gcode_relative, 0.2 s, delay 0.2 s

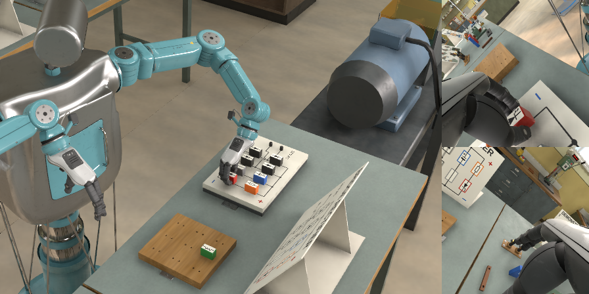R 402 -181 304, 0 0 -100, 100 0 0, 96, tips 15 -12 123, 21 106 124, 4 106 125. L 401 359 54, 0 0 -100, -15 99 0, 16, tips 15 -32 124, 21 -63 125, 4 -63 125. Base. Camera 1324 -829 1297, -50 62 -60, 75 66 5

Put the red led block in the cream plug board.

T2 G91 G1 X0.3 Y0.1 Z-2.6 A0.0 B0.0 C0.0 S0.5
